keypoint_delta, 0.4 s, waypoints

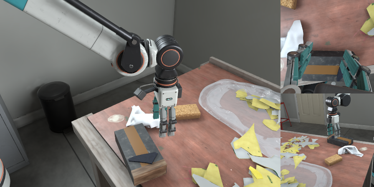R 63 506 531, -1 100 0, 17 0 -99, 75. Camera 629, -1 59 81, 100 2 0

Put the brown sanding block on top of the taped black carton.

R556501586503499515498500488
